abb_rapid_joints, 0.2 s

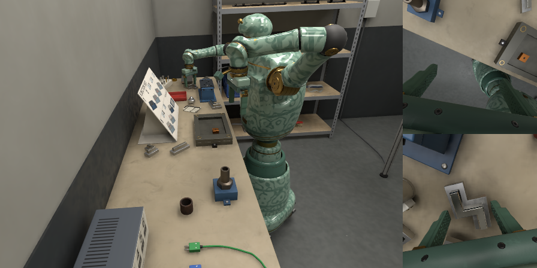R joints 107 101 -103 94 -123 101 -154, 329 -617 32, 0 1 -100, 90 44 0, 72. L joints 16 133 10 124 163 -95 59, 343 339 258, 0 0 -100, 0 -100 0, 110. Torso joints 284. Base. Camera 693 1188 662, -20 -84 -50, -97 25 -4
T_ROB_R: MoveAbsJ [106.6,101.1,-103.1,93.7,-122.8,101.4,-154.5], vmax, fine, tool0;
T_ROB_R: g_MoveTo 72.0;
T_ROB_L: MoveAbsJ [15.7,132.7,9.7,123.7,162.9,-94.9,59.4], vmax, fine, tool0;
T_ROB_L: g_MoveTo 110.0;
Set_torso [283.6];
Set_base [0.0,0.0,0.0];

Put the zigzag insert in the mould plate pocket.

T_ROB_R: MoveAbsJ [106.6,101.2,-102.9,93.9,-122.9,101.6,-154.4], vmax, fine, tool0;
T_ROB_R: g_MoveTo 32.0;
Set_base [0.0,0.1,0.0];
